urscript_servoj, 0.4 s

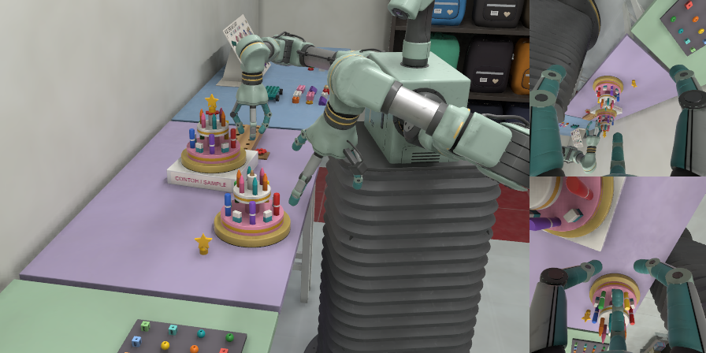R joints 90 53 -77 123 -128 126 56, 410 -242 196, 1 0 -100, -87 50 -1, 50, tips 0 -33 146, 29 17 146, -29 17 146. L joints 21 102 6 117 -86 107 51, 323 380 342, 17 -39 -90, 61 76 -22, 142, tips 0 82 147, 71 -41 147, -71 -41 147. Torso joints 330. Base. Camera 511 1413 831, -8 -90 -43, -100 8 1
servoj([1.5624, 0.9167, -1.3431, 2.1400, -2.2415, 2.1917, 0.9782]) # right
rq_move(165) # right
set_thumb([0.000, -0.033, 0.146]) # right
set_index([0.029, 0.017, 0.146]) # right
set_middle([-0.029, 0.017, 0.146]) # right
servoj([0.3724, 1.7748, 0.1030, 2.0402, -1.4973, 1.8680, 0.8861]) # left
rq_move(0) # left
set_thumb([0.000, 0.082, 0.147]) # left
set_index([0.071, -0.041, 0.147]) # left
set_middle([-0.071, -0.041, 0.147]) # left
set_torso([0.330])
set_base([0.000, 0.000, 0.0000])

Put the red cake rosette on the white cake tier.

servoj([1.4307, 1.2882, -1.3364, 2.0527, -2.2654, 2.0698, 1.0264]) # right
rq_move(166) # right
servoj([0.3666, 1.7769, 0.1058, 2.0394, -1.4958, 1.8654, 0.8860]) # left
set_base([0.000, 0.000, -0.0006])
